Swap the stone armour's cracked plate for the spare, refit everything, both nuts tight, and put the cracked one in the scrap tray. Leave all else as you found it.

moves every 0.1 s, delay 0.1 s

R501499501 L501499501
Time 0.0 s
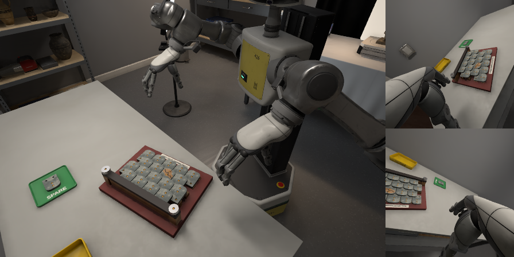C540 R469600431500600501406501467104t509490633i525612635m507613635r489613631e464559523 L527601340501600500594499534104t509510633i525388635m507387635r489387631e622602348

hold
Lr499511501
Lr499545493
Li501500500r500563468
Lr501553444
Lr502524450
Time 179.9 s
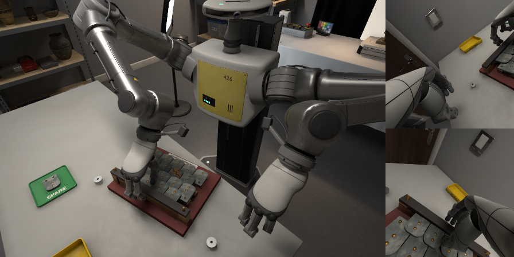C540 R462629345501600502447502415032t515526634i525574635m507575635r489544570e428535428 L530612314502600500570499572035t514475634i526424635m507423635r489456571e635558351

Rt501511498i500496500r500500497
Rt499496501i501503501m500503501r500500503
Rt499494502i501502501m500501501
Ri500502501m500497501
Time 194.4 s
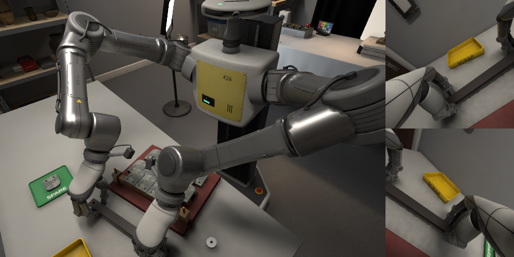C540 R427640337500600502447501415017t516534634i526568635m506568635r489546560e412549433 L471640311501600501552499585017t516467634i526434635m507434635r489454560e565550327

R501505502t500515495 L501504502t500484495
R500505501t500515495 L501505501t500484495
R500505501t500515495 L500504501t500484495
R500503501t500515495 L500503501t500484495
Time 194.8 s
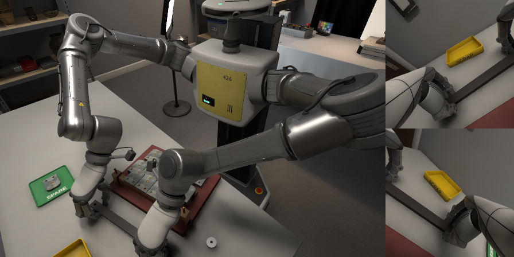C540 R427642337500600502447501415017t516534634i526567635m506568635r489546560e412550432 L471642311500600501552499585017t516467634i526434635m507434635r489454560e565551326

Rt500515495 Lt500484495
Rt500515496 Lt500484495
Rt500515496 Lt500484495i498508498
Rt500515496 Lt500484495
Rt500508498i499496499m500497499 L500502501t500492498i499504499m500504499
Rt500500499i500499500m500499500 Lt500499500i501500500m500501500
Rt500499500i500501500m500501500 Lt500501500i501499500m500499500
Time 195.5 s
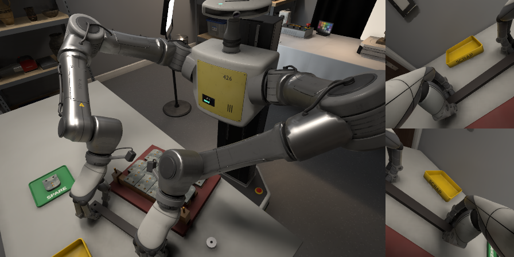C540 R427642338500600502447501415018t516534634i526568635m506568635r489546560e412550432 L471642311500600501552499585017t516468634i525434635m507434635r489454560e565551326

hold
Rt500499500i500502500m500501500 Lt500501500i500499500m500498500
Ri500502500m500501500 Lt500501500i500498500
Rt499495500i500506500m500505500r500500501 Lt499505500i500493500m500494500
Rt499491500i500509500m500507500r500498505 Lt498509500i500489500m500489500r500502505
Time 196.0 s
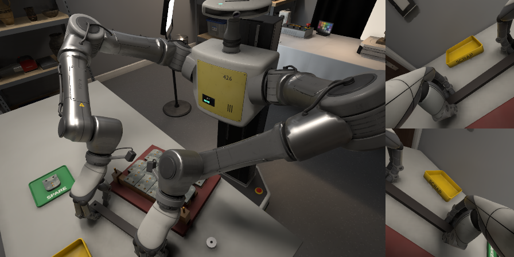C540 R427642338500600502447501415022t516532633i526570635m506571635r489546560e412550432 L471642311500600501552499585021t515469634i526431635m507431635r489454560e565551326

Rt498490500i500510500r500497507 Lt498511500i499489500m500488500
Rt498490501i500508501r500497507 Lt498510500i499491500m500490500r500501507
Ri500506501r500499506 Lt499507500i499494500r500501506
Rt500499501r500500505 Lt500501501m500498501r500501506
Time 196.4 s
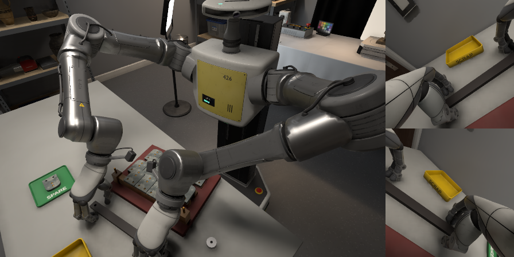C540 R427642338500600502447501415038t514523634i525578635m506576635r489543569e412550432 L471642311500600501552499585042t514478633i525421635m507419635r489456568e565552326

Rt501509499i500499500m500497499r500501501 Lt500496500i500499500
Rt501516497i500494499m500494498r500501497 Lt501489499i500504500m500504500r500500499
Rt502519496i499492499m500493498r500500497 Lt501483497i500508499m500507498r500500497
Rt499495501i500498500m500503501r500500502 Lt501484497i500508499m500508498r500500497
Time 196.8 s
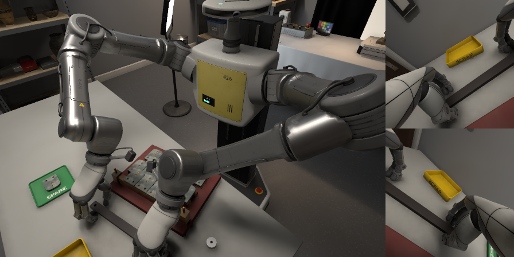C540 R427642337499600501447501415022t516536632i525576635m506572633r489544568e412550432 L470642311500600501552499585031t515469633i525423635m507422634r489457569e565552326

Rt498488502m500505502 Lt500488497i500507499m500507498r500500497
Rt498487502i501502501m500506502r500500503 Lt498511502i501499501m500498501r500500503
Rm500502501 Lt497515503i501497502m500497502
Rt499495501 Lt497516503i501496502
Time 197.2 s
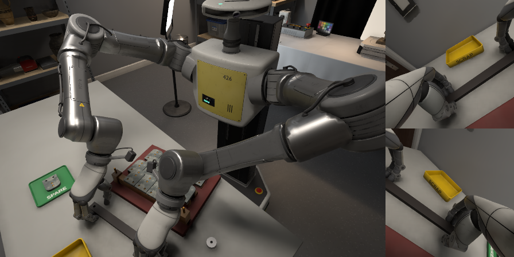C540 R427642338499600501447501415035t514525634i526576635m506577635r489544571e412550432 L471642311500600500552500585029t515470633i525426635m507424634r489457570e565552326

Lt498508501
R500493501i500501501 L501493501t499505501i501496501
R500477501 L501478501
R502465502t500497500i500504500m500503500 L502465501t500499500i500499500e507479510
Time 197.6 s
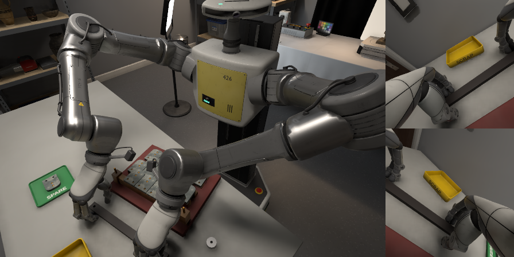C540 R427639337500600502447501415038t514523635i526577636m507577636r489544571e412549433 L471639311500600501552499585039t514478635i526422636m507423635r489457571e566550327

R504464504t500499500i500503500 L505462502i499501499
R505469505 L507465502t501497499i499502499
R504473504t500497500i500503500m500504500e504488505 L507468500t500498500
R512477505t500499500i500502500m500502500 L515474498501502499500
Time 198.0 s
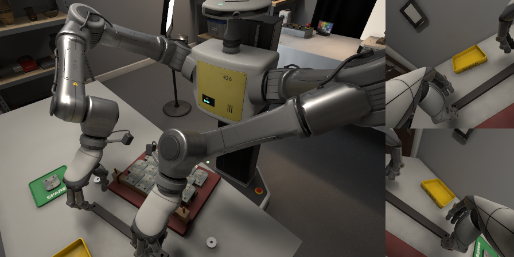C540 R428626339499600502447501415043t514521635i526580636m507580636r489544571e413542437 L473624311500600501552499585036t514475634i525423635m507423635r489457571e571542331

R525483510t499496500i500505500m500505500 L528482499500504499500
R536487515t500499500i500500499m500501500 L539488501500506500500
R541489517t499496500i500503500m500503500 L543490502500506500500e546502506
R539492517t499494500i500506500m500505500 L542491501500506500500e545503508
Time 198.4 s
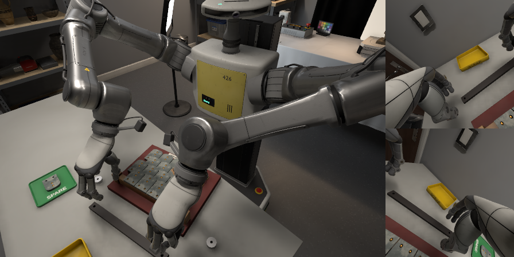C540 R441620344499600501447501415049t513518635i526583636m507584636r489544571e417535439 L487618311500600501558499581035t514475634i525424635m507423635r489457571e588541334

R536497516t499492500i500509500m500508500 L540492500500506500500e544505509
R535500515 L543493501501508499500
R535502515 L549493505501512499500
R529506513 L554493507500514500500
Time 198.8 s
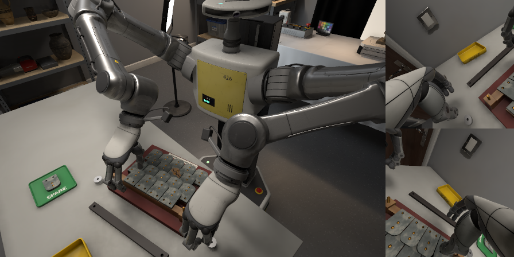C540 R456620350499600501447501415065t512510635i526592636m507592636r489544571e424530437 L505616311500600501568499573035t514475634i525424635m507423635r489457571e610545339

R515512510 L555493508500514500500
R504513506 L542495507500511499500
L520498505500506499500
R498502501
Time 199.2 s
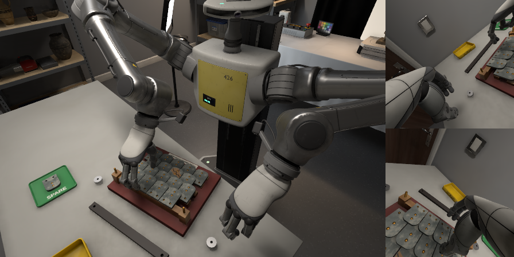C540 R460624352499600502447501415065t512510635i526592636m507592636r489544571e425530434 L522614313500600500578500562035t514475634i525424635m507423635r489457571e629554347

hold
hold
R500504502
R499511502500501499500e501505495
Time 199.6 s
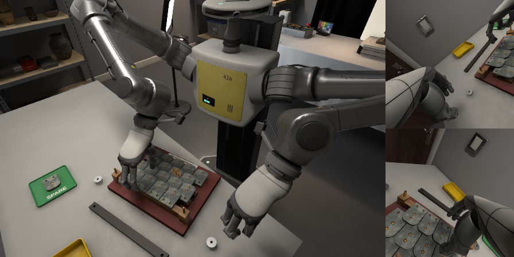C540 R460625352499600502447501415065t512510635i526592636m507592636r489544571e425531434 L522614313500600501578499562035t514475634i525424635m507423635r489457571e629554347

R498514501
R499513501
R500509501
R500506502
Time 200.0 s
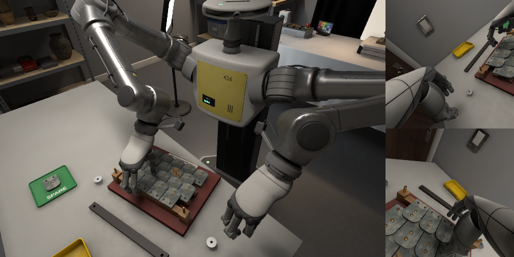C540 R459630352501600502446502416065t512510635i526592636m507592636r489544571e426533432 L522614313500600501578499562035t514475634i525424635m507423635r489457571e629554347

R500503502
R500503502
R500504501
R500505501t500500499
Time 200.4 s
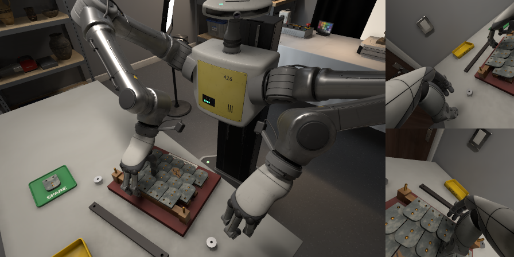C540 R459631352501600502446502416065t512510634i526592636m507592636r489544571e425533431 L522614314500600501578499562035t514475634i525424635m507423635r489457571e629554347

Rt500500499
hold
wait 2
Rt501505501i500497500m500496500
Rt501506501i500495500m500495500
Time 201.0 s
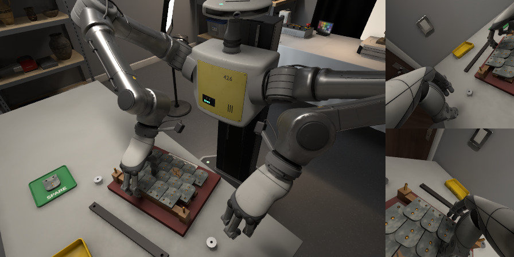C540 R459631352501600503446503416066t512510633i526592636m507592636r489544571e425534431 L522614313500600501578499562035t514475634i525424635m507423635r489457571e629554347

Rm500495500
Ri500495500m500495500
Ri500496500
Rt501505500m500499500
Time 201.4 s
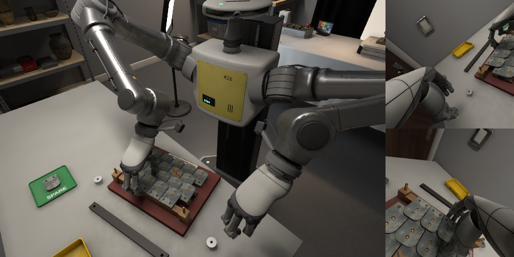C540 R459631352501600503446503416059t512511634i526585636m507585636r489544571e425534431 L522614313500600501578499562035t514475634i525424635m507423635r489457571e629554347

Rt500504500i500499500m500498499r500500499
Rt501509500i499497500m500496499r500500497
Rt501513499i499495499m500494498
Rt501513499r500500497
Rt501514499i500494499m500494499r500500497
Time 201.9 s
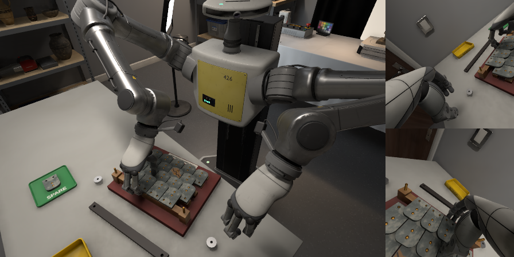C540 R459631352501600503446503416056t512512634i525584635m507584635r489544568e425534431 L522614313500600501578499562035t514475634i525424635m507423635r489457571e629554347

Rt501514499m500494499r500500497
Rt501514499r500500497
Rt501513500m500494499r500501497
Rt501512500r500501497
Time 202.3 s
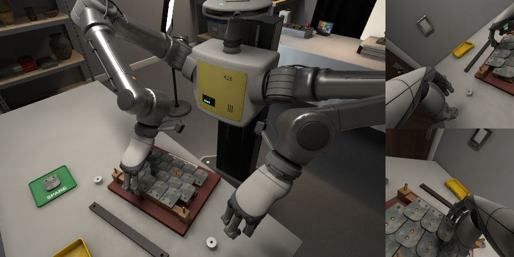C540 R459631352501600503446503416053t513514634i526584635m507584635r489544564e425534431 L522614313500600501578499562035t514475634i525424635m507423635r489457571e629554347

Rt500511500r500501497
Rt500510499
Rt500510499r500501498
Rt500510499
Rt500510499r500501499
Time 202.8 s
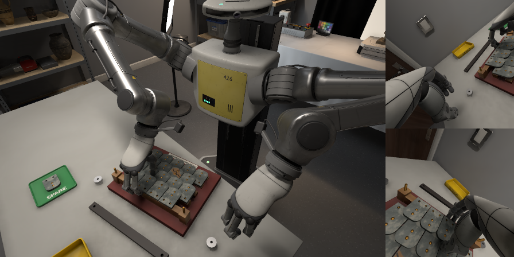C540 R459631352501600503446503416053t513515634i526584635m507584635r489546560e425534431 L522614313500600501578499562035t514475634i525424635m507423635r489457571e629554347

Rt500510499
R500504502t500510499
R500502502497499502500t500510499
R501501502t500510500
R501500503t500510500
R501499503t500510500
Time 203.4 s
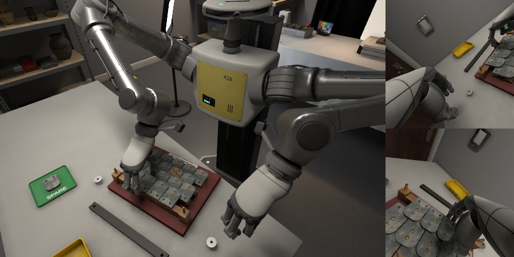C540 R459631352500600502447502415053t513515634i526584635m507584635r489546560e425533432 L522614313500600501578499562035t514475634i525424635m507423635r489457571e629554347

R501499502t500509499
R501497502t500509499
R501495502t500509499
R501493502499500501500t500508499i499494500m500493499
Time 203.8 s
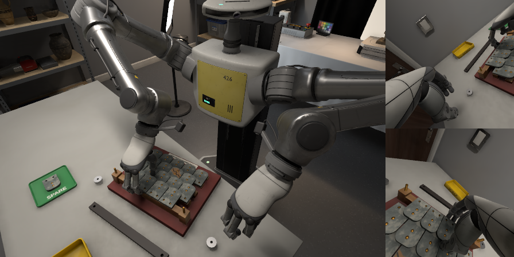C540 R460630352500600501447501415052t513516634i526584635m507584635r489546560e426532432 L522614313500600501578499562035t514475634i525424635m507423635r489457571e629554347

R500492502t500508499
R500493502t500508499
Rt500509499i500496499m500495499
Rt500508499i500497499m500496499
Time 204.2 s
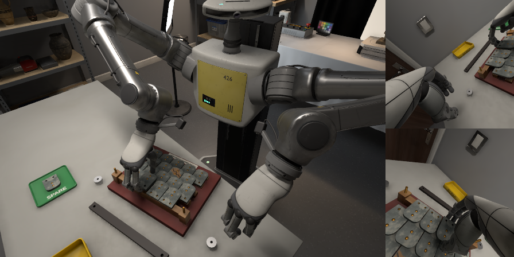C540 R460628352499600501447500415052t513515634i525583636m507583636r489546560e426531433 L522614314500600501578499562035t514475634i525424635m507423635r489457571e629554347

Rt500507499i500498499m500497499
Rt500507499i500498500
R500493502t500509499i500497500m500496499
R499482503500500499500t500510499i499496500m500495499
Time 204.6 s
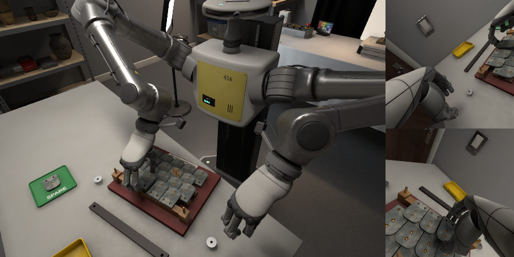C540 R460628352499600501447500415052t513515634i526583635m507583635r489546560e426531433 L522614313500600501578499562035t514475634i525424635m507423635r489457571e629554347

R492477509t500512499i499493500m500492499
R481481520t500512499e485492526
R472489530t500512499i500494499e480494533
R468494536501500500500t500510499i500496499m499495499e477498538
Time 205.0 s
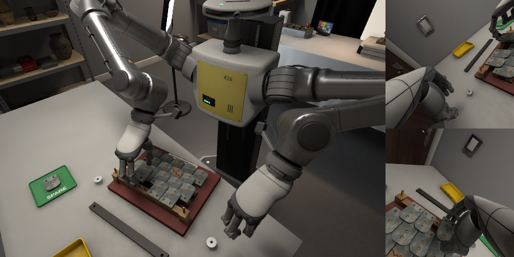C540 R455620357500600500447500415045t513519634i525580636m507580635r489546560e420527444 L522614313500600501578499562035t514475634i525424635m507423635r489457571e629554347

R467498538t499497500i500504500m500505500r500497511e476502541
R467499538t499493501i500506501m500507501e476504543
R467502538e477506543
R468507537e479509540
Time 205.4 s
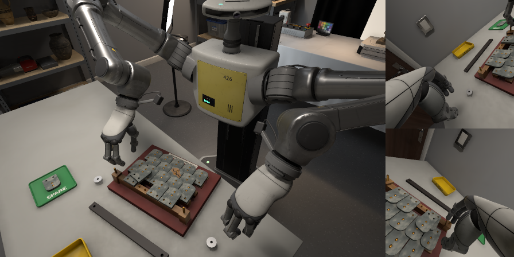C540 R441619372500600501447501415046t514520634i525582636m507582635r489543570e410529462 L522614313500600501578499562035t514475634i525424635m507423635r489457571e629554347

R473514531m500501500e482511530
R479521522e486512517
R485526515e489513505
R489528510e491513499
